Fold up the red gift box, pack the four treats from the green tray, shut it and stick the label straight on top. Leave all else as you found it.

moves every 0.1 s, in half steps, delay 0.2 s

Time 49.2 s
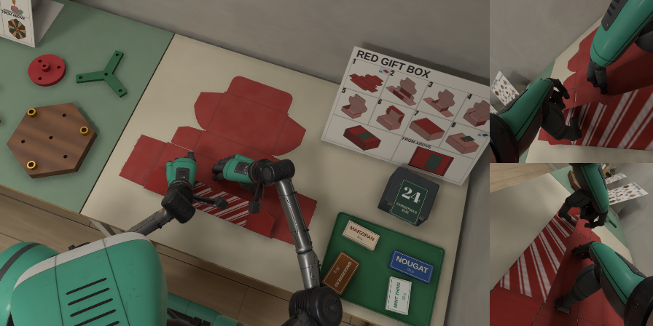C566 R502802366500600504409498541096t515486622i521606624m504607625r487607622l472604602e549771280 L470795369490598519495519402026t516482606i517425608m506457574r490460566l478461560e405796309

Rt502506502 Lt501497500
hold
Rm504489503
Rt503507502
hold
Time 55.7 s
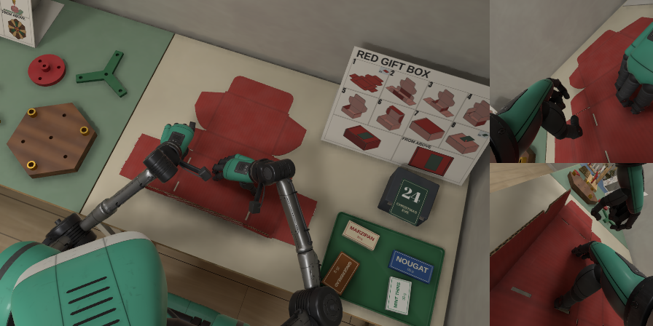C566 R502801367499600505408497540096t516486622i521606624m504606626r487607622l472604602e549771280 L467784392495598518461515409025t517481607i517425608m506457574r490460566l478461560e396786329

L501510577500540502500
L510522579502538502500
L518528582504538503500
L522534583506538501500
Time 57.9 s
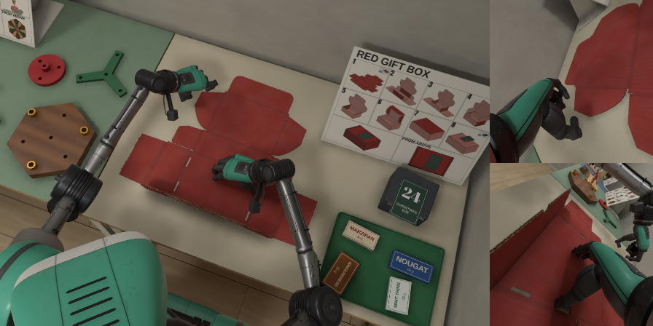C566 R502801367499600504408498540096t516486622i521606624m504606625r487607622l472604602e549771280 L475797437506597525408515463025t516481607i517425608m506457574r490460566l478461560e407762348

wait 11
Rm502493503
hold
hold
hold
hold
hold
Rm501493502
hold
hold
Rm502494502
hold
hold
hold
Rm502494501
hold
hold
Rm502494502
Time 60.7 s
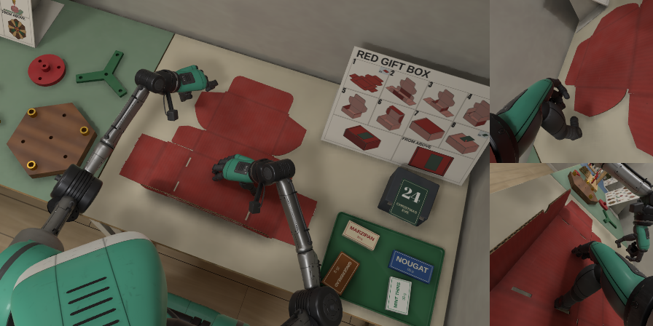C566 R502802366499600504408498540096t516486622i521606624m504606625r487607622l472604602e549771280 L475797437506597525408515463025t516481607i517425608m506457574r490460566l478461560e407762348

hold
hold
hold
Rm502494503
hold
hold
hold
Rm503494503
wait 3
L501520504
L501538506
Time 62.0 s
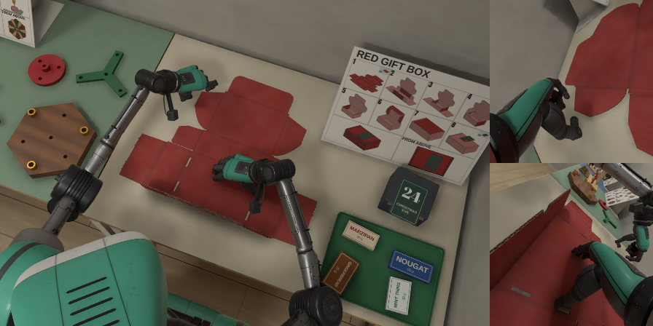C566 R502801367499600504408497540096t516486622i521606624m504606626r487607622l472604602e549771280 L475797437506597525408515463025t516481607i517425608m506457574r490460566l478461560e407762348

Rm502494502 L499542504
L499534504
L501524504
L502520502
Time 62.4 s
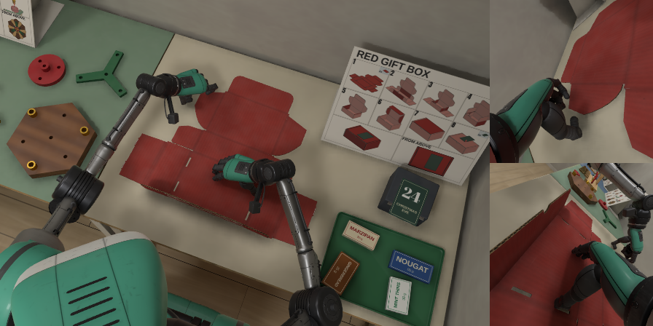C566 R502801367499600504408497540096t516486622i521606624m504606626r487607622l472604602e549771280 L474804438506597525408515463025t516481607i517425608m506457574r490460566l478461560e408763348

R501540494m502494501 L502512502
hold
hold
hold
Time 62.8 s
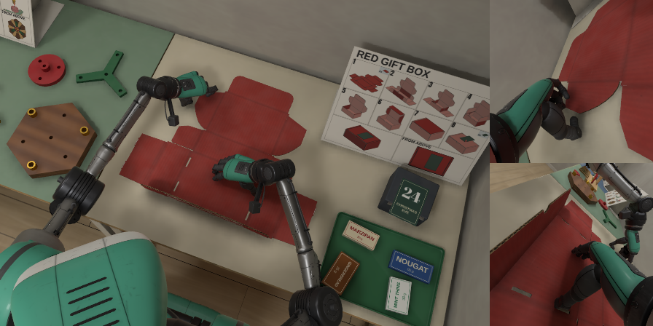C566 R502801367499600504408498540096t516486622i521606624m504606625r487607622l472604602e549771280 L474805438506597525408515463025t516481606i517425608m506457574r490460566l478461560e408763347

hold
L506508503t501501501
L510508502
L513508498
Rm502493503 L513508496
L513508496t501501500
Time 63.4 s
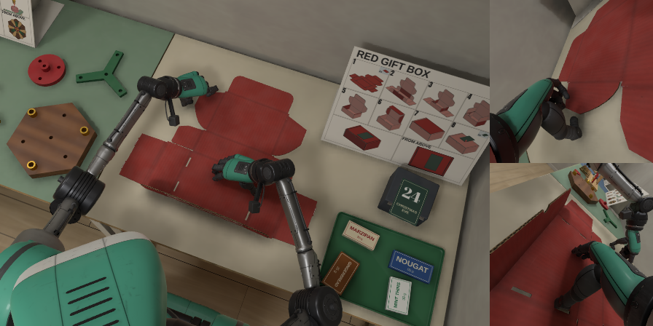C566 R502802367500600504408498540096t516486622i521606624m504607625r487607622l472604602e549771280 L475805437506597525408515463026t516481607i517425608m506457574r490460566l478461560e409763347

L514508498
L514508498500500500500
L499506504
hold
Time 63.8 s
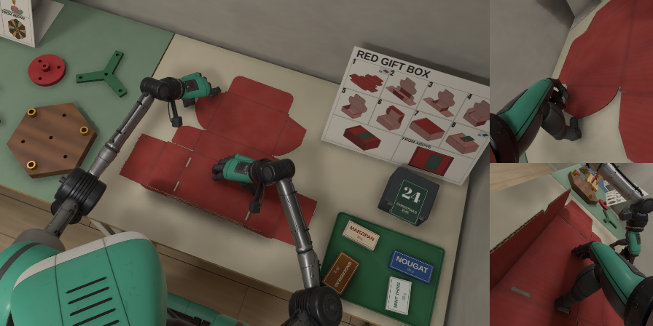C566 R502801367499600504408498540096t516486622i521606624m504606625r487607622l472604602e549771280 L477805437505597525408515464027t514483607i517425608m506457574r490460566l478461560e410763347

Lt504499500
hold
hold
hold
L508508501
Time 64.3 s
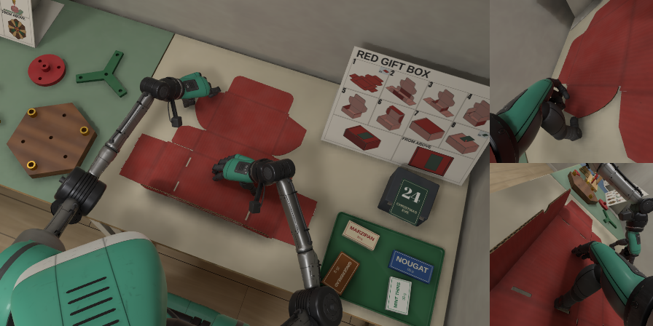C566 R502801367499600504408498540096t516486622i521606624m504606625r487607622l472604602e549771280 L476805437506597525408515464026t516482606i517425608m506457574r490460566l478461560e409763347

L512508500
L513506498500500502500t503499500
L510504500
L510498500501500504500
Rm502494502 L510494500503500509500
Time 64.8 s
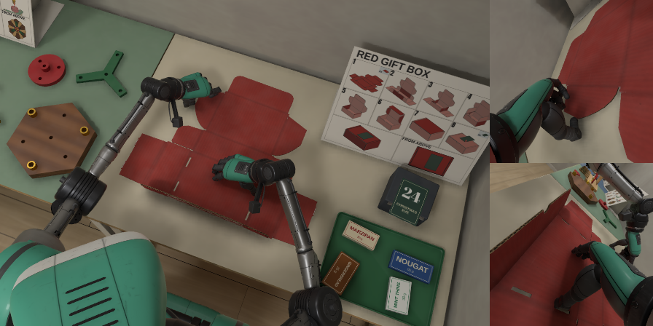C566 R502801367499600504408497540096t516486622i521606624m504606625r487607622l472604602e549771280 L477805437504597525408514464027t515483607i517425608m506457574r490460566l478461560e410763347

L512488500506498513500t504498499
L513486498507498516500
L515484497507500517500t505497498
L517482497507500519500
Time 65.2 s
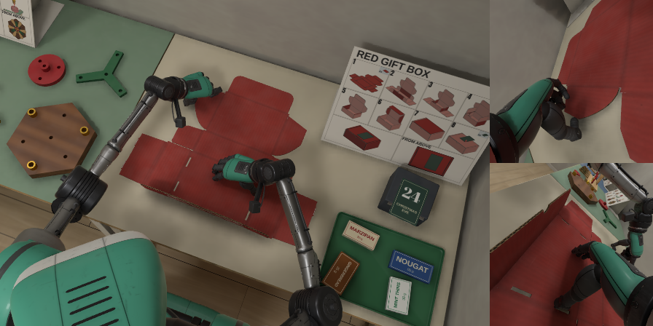C566 R502801367499600504408498540096t516486622i521606624m504606625r487607622l472604602e549771280 L477803437495595530407506464027t515483607i517425608m506457574r490460566l478461560e410762347

L521480496508500522500t505496498
L526480492510500524500
L530480491510500526500
L532482489510498526500t505497497
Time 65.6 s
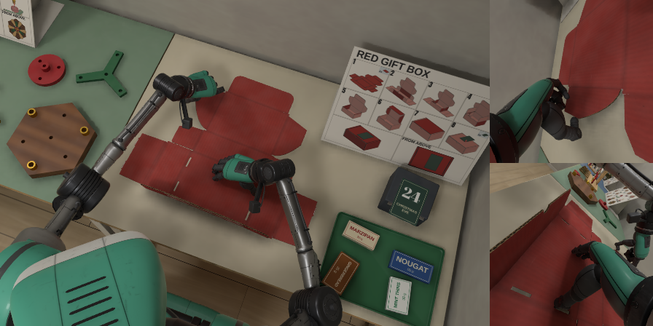C566 R502801367499600504408497540096t517486621i521606624m504606625r487607622l472604602e549771280 L479798436480591536407494465026t515482607i517425608m506457574r490460566l478461560e413760348

Rt501506501 L532484489510498526500
L532490489510500524500t506497497
L516492499507500516500t499501501
Lt496502502
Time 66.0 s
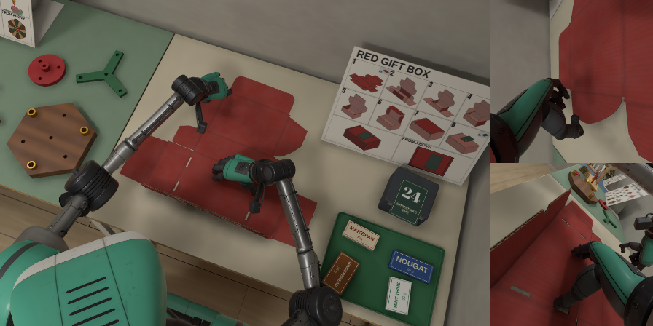C566 R502801366499600504408498540096t517487622i521606624m504607625r487607622l472604602e549771280 L483795434467585541409482464023t520479605i517425608m506457574r490460566l478461560e420756348

R499540494 L501502504500498502500t496503502
hold
Rt500505501
hold
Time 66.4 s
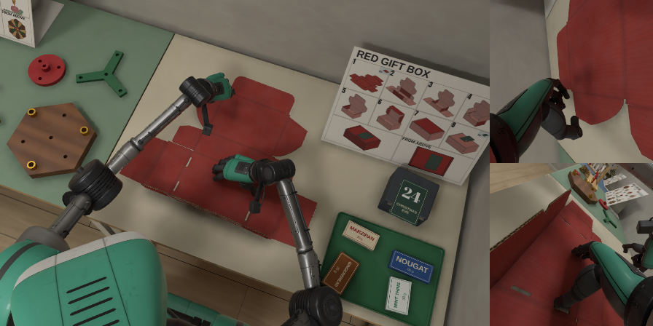C566 R502801366499600504408498540096t517487621i521606624m504607625r487607622l472604602e549771280 L484794434464583542409480463026t517481607i517425608m506457574r490460566l478461560e421755348

hold
hold
hold
hold
hold
Rt500506501
hold
Rt499506501
hold
hold
hold
hold
hold
Rt499506501
hold
Rt498506501
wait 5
Rt498506501
Rm502495502
hold
hold
Rt497506501
hold
hold
Rm503495502
hold
hold
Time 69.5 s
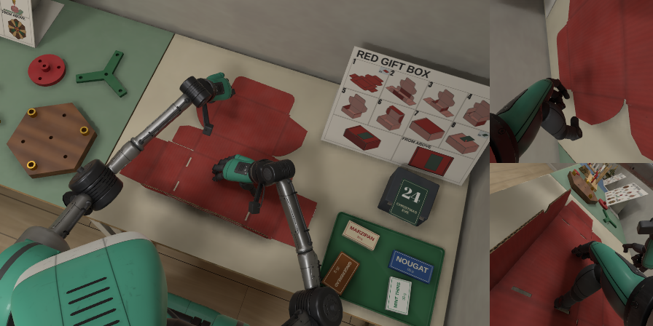C566 R502801366499600504409498541096t516486621i521606624m504606625r487607622l472604602e549771280 L484794434464583542410480463026t517482607i517425608m506457574r490460566l478461560e421755348

hold
Rt497506501
hold
hold
hold
hold
Rt496506501
hold
hold
hold
hold
hold
Rm504495502
hold
hold
hold
Rt495506501
hold
hold
Rm503496502
hold
hold
hold
hold
hold
hold
Rt495507501
hold
Rt494507501
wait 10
Rm503496503
hold
hold
hold
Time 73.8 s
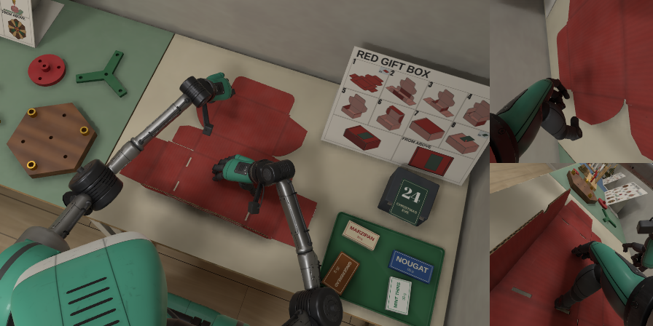C566 R502801366499600504409497541096t515487622i521606624m504606626r487607622l472604602e549771279 L484794434464583542410480463026t517482607i517425608m506457574r490460566l478461560e421755348

Rm503497502
Rm503497501
Rt494506500
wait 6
Rt493507501
Rm503496501
hold
R501540496
hold
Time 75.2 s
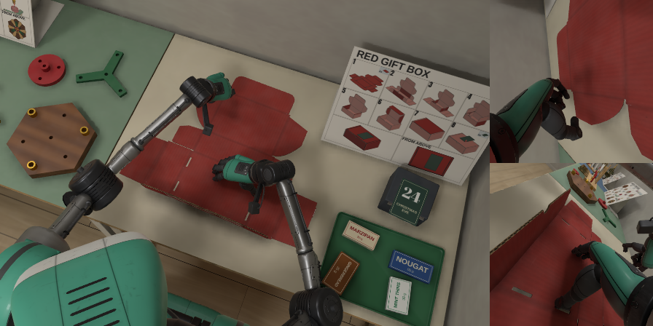C566 R502802366499600504409498541096t515486621i521606624m504606625r487607622l472604602e549771279 L484794434464583542410480463026t517482607i517425608m506457574r490460566l478461560e421755348

hold
Rt494507501m504496502
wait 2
Rm504496503
L499504504
L480506509498502498500
Rm503495502 L456508517497502495500
L436510519492504490500
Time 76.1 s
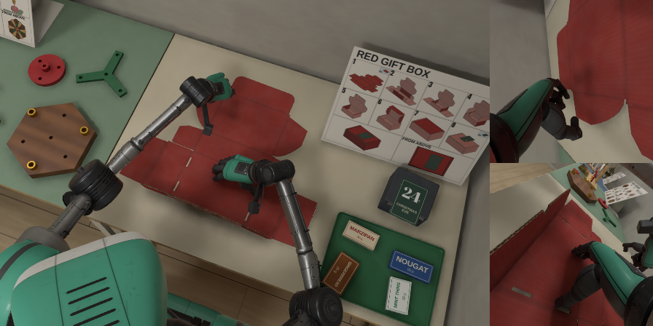C566 R502801366499600504409498541096t515487622i521606624m504607626r487607622l472604602e549771279 L483794434465584542409480463026t517482607i517425608m506457574r490460566l478461560e419755348

L432510515487506483500
L430514508484508477500
L426518503481508472500
L425520501479508470500
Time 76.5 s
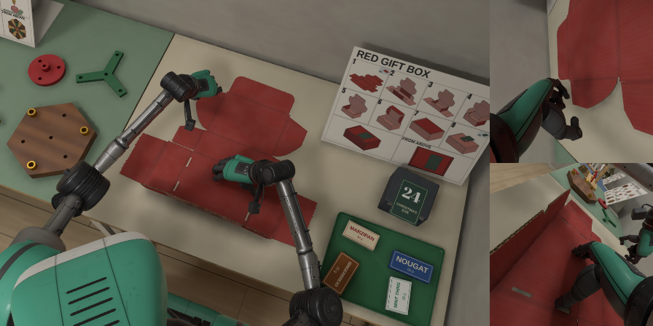C566 R502801366499600504409498541096t515487622i521606624m504607625r487607622l472604602e549771279 L471795436473589538407486467026t517482607i517425608m506457574r490460566l478461560e407761349

L425520501479510470500
L425520501479510470500
L425520501479510470500
L425520499479510472500
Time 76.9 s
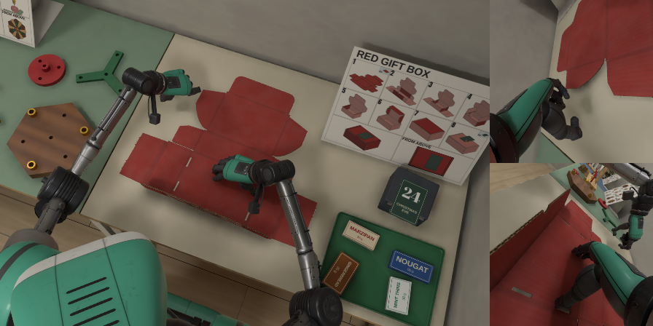C566 R502801366499600504409498541096t515487622i521606624m504607625r487607622l472604602e549771279 L456798435495596527403502474026t517482607i517425608m506457574r490460566l478461560e395765347

L427520499479508472500
Rm503495502 L449516501483506481500
L479510502
L499504504
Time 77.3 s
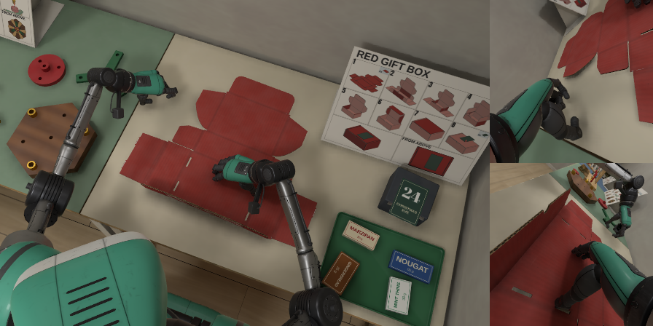C566 R502801366499600504409498541096t515487622i521606624m504607625r487607622l472604602e549771279 L441802434517598512404519479026t517482607i517425608m506457574r490460566l478461560e389765347

L501506504500500500500
hold
hold
hold
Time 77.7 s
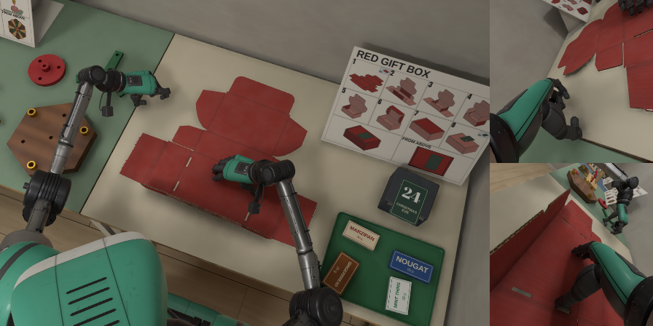C566 R502801366499600504409498541096t515487622i521606624m504607625r487607622l472604602e549771279 L440802434518598511404520480026t517482607i517425608m506457574r490460566l478461560e389765347

Rm503494502
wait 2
Lt503498502i503504502m500505500r500504501l502502501
Lt507482500i503505503m500501505r500500506l501499506
Lt507480501i503505503m499497508r499499507l500499506
Lt507477497i502499503m499497508r499498508l498499507
Lt506477495i502489503m499496508r498498508l499499507
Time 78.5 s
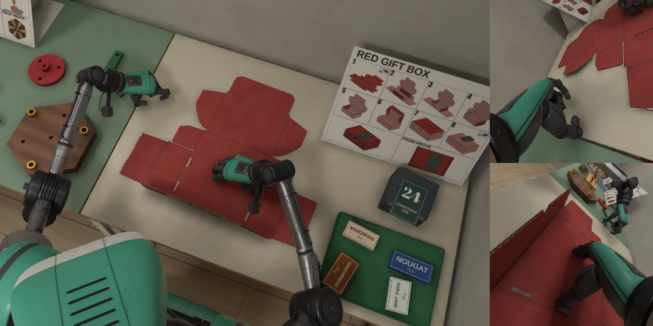C566 R502801366499600504409498541096t515487622i521606624m504607625r487607622l472604602e549771279 L440802434518598511404520480015t521473608i519428610m506459577r490461570l479462563e389765347

Lt505478493i502489503m500496508r499497508l499498507
Lt504478490i502488502m500495508r500497508l499497507
Lt503479488i501488501m500495508r500496508l499497507
Lt502481486i501488501m500494508r500495508l499496506
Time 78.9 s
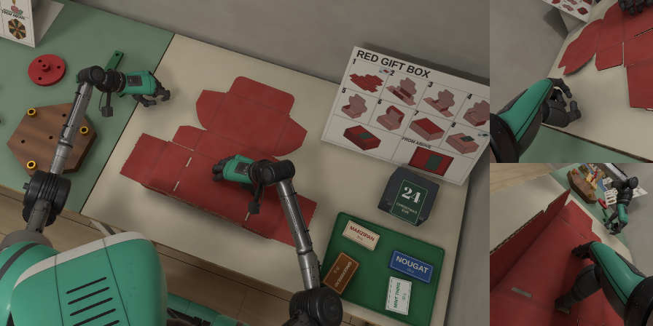C566 R502801366499600504409498541096t515487622i521606624m504607625r487607622l472604602e549771279 L440802434518598511404520480000t528446603i522419614m505454588r488458580l478460572e389765347

Lt501482485i501488500m500494507r500495508l500495506
Lt500487489i501487499m500493507r500494507l500495506
Lt500492495i501487498m500492507r500493507l500494506
Lt499497499i501487497m500492507r500493507l500494506
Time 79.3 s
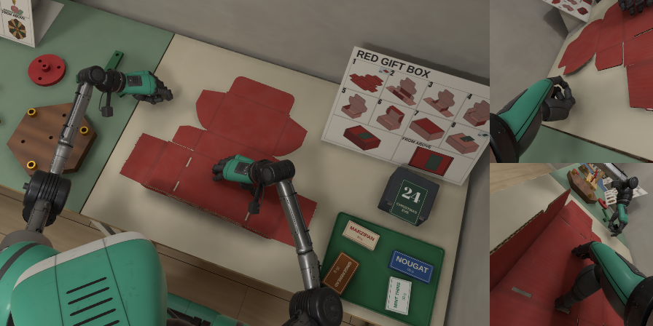C566 R502801366499600504409498541096t515487622i521606624m504607625r487607622l472604602e549771279 L441802434518598511404520480000t530420585i523403615m505446598r489452591l476454581e389765347

Lt502499502i501487497m500491506r500492507l500493505
Lt505500502i501488496m500491506r500492506l501493505
Lt510500500i501489496m500490505r499491506l502492505
Lt511499498i501491497m500490505r499491505l502491504
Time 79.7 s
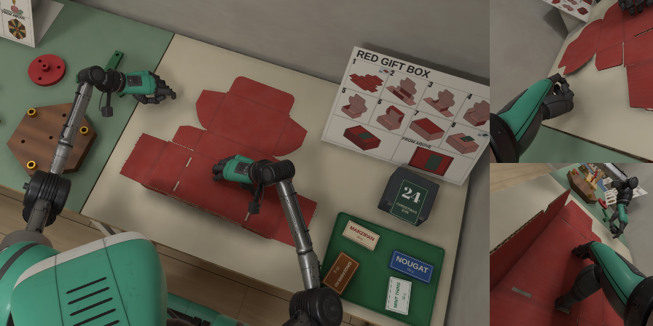C566 R502801366499600504409498541096t515487622i521606624m504607625r487607622l472604602e549771279 L441802434518598511404520480000t531417585i524388612m505436606r488444599l473447588e389765347

Lt510499496i500493498m500489504r499490505l502491504
Lt509498494i500495498m500489504r500490504l502490503
Lt507497492i500495498m499488503r500489504l501490503
Lt506497492i501495499m499488502r500489503l501490502
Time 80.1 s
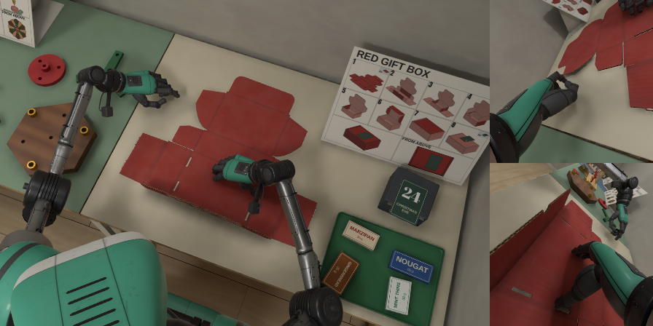C566 R502801366499600504409498541096t515487622i521606624m504607625r487607622l472604602e549771279 L440802434518598511404520480001t544416583i525377608m505424612r487432605l472436594e389765347

Lt504497492i500496499m500488502r499489502l500489501
Rm503494501 Lt503497493i501496499m500488501r499488502l500489501
Lt502498495i501496498m500487500r499488501l499489500
Lt503498498i500496498m500487500r499488500l498489499
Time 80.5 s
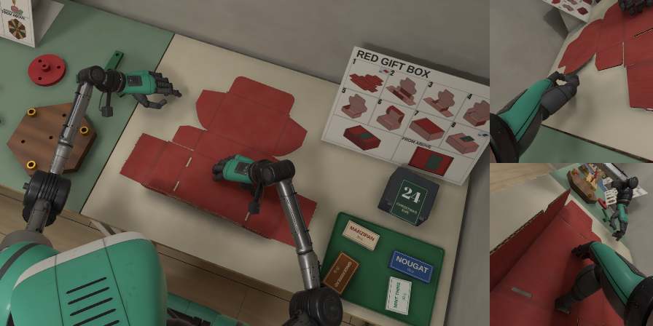C566 R502801366499600504409498541096t515487622i521606624m504607625r487607622l472604602e549771279 L440802434518598511404520480007t551412573i525371606m505409616r487418609l472423597e389765347

Lt502499500i500496497m500487499r499488500l498490499
Rm503494503 Lt501500502i500496498m500487498r499488499l498490498
Lt500501502i500496498m500489498r499488498l498491498
Lt499501503m500492499r499490499l499493499
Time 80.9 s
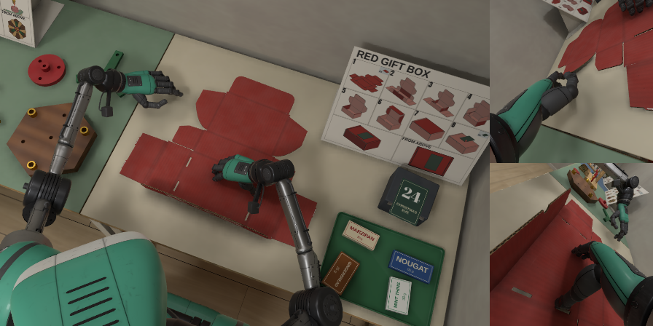C566 R502802366500600504409498541096t515486622i521606624m504607624r487607622l472604602e549771279 L440802434518598511404520480016t554410570i526366603m505392615r486403610l470409597e389765347

Li500496497m500495500r500493500l499495499
Lt500500501i501496497m500496501r500495501l499496500
Lt501500499i501496496m500496501r500495500l499496500
Li501497497m500496500r500495500l499496500
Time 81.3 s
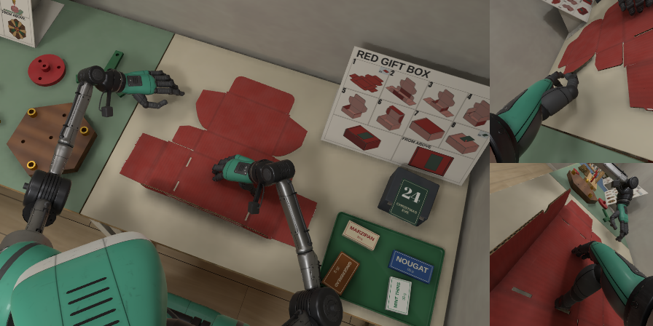C566 R502801366499600504409498541096t515487622i521606624m504606625r487607622l472604602e549771279 L440802434518598511404520480025t553411573i526360600m505381614r485390609l468400595e389765347

Li500498498m500495500r500495500l499496499
Lm500495500r500496500l499496499
Lm500496500r499496500l499496499
Lt500500499m500495500r499496500l499496499
Lt500499498m500495499r499496500l499496499
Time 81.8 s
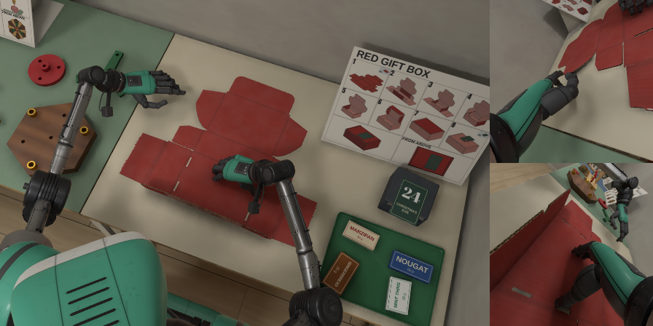C566 R502801366499600504409498541096t515487622i521606624m504607625r487607622l472604602e549771279 L440802434518598511404520480030t554411572i527357597m505374615r485384609l467394594e389765347

Lt501498497m500495499r500496500l499496499
Lt501498497m500495499r500496499l499497499
Rm504493503 Lm500495499r500496499l499496499
Lm500496499r500495499l499496498
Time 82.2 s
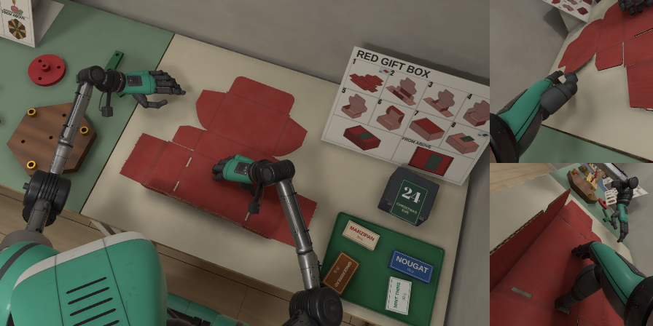C566 R502801366499600504409498541096t515487622i521606624m504607625r487607622l472604602e549771279 L440802434518598511404520480032t555410570i527357597m504369614r484378609l466388593e389765347

Lm500495498r500496499l499496498
Lm500495498r500496499l498496497
Lm500495498r500496498l498496497
Rm503494502 Lm500496498r500496498l498496497
Lm500496498r500496498l499497497
Lm500496498r499497499l499497497
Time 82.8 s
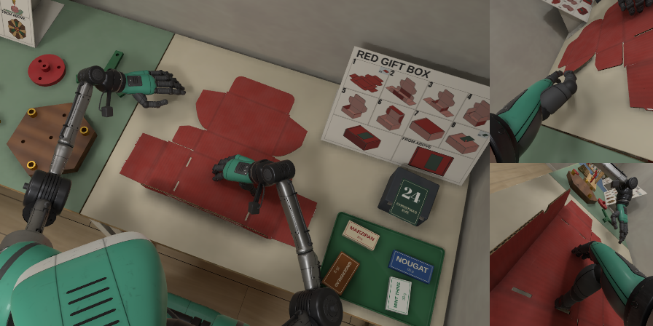C566 R502801366499600504409497541096t515487622i521606624m504606626r487607622l472604602e549771279 L441802434518598511404520480037t555409568i527357597m504358610r484369606l462379587e389765347

Lm500496498r499497499
Rm503494501 Lm500496497r499497499
Lm500496497r500497498
Lm500496496r500496498
Lm500496497r500496498
Lm500497497r500497498
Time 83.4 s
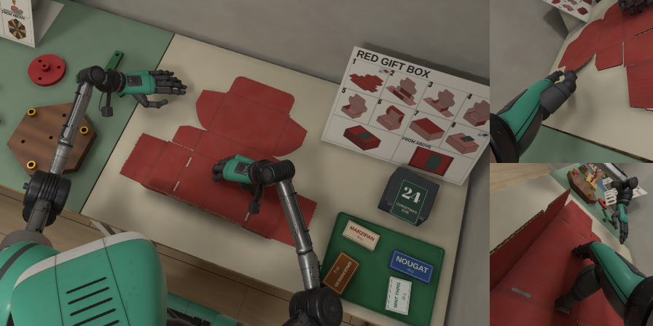C566 R502802366500600504409498541096t515486622i521606624m504606625r487607622l472604602e549771279 L440802434518598511404520480040t555409568i527357597m504351605r483363604l462377585e389765347

Lm500498498r500496497
Lm500499499r500496496
Lm500499499
Rm503493503 Lr500497497
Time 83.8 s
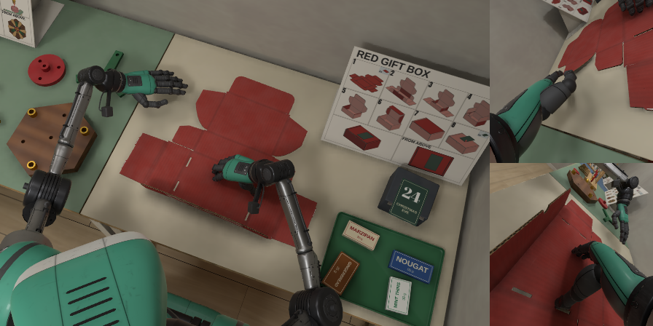C566 R502802366500600504409498541096t515486622i521606624m504607625r487607622l472604602e549771279 L440802434518598511404520480042t555409568i527357597m504347602r483358600l462377585e389765347

hold
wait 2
Lt501500500
L503508505t502500501
L509526506
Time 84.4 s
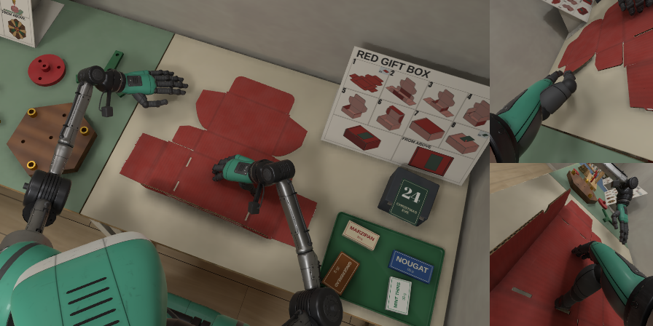C566 R502801366499600504409498541096t515486622i521606624m504606625r487607622l472604602e549771279 L440802434518598511404520480042t555409568i527357597m504347602r483355597l462377585e389765347

L513540506500500502500t499500500
L517546505
L520538503
L520530500500502500500t500500499
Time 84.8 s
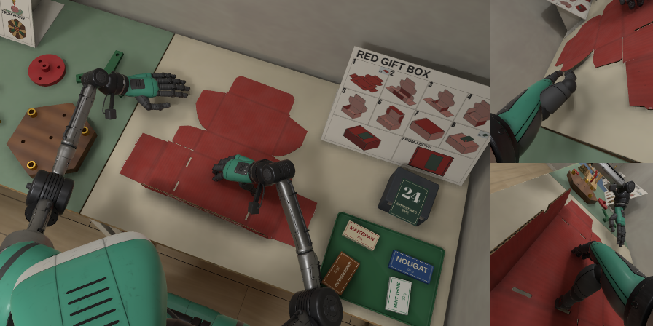C566 R502801366499600504409498541096t515487622i521606624m504606625r487607622l472604602e549771279 L442808434517598511404519480042t555409568i527357597m504347602r483355597l462377585e391765347

L523522498t502500500
L532514493
L536508490t502500501
L541504489t499500500
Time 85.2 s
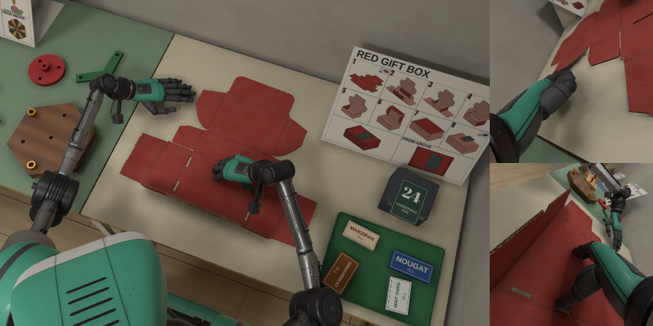C566 R502801366499600504409498541096t515486622i521606624m504606625r487607622l472604602e549771279 L448812432518598511404520480041t557409568i525358598m504347602r483355597l462377585e394767347

L541504487i503497497
L525502494i503497496
Rm503494502 Li503497496
Lt501500500i502497495
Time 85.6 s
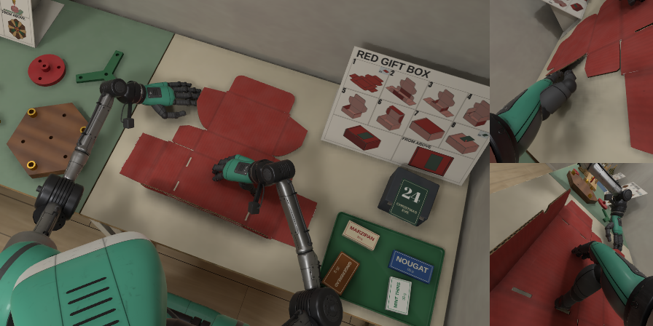C566 R502801366499600504409498541096t515486622i521606624m504606625r487607622l472604602e549771279 L454812430518598511404520481042t555409568i527356597m504347602r483355597l462377585e396769345

Lt502500500i500498497
Li499500499
Lt499500500i497502503
Li496503505
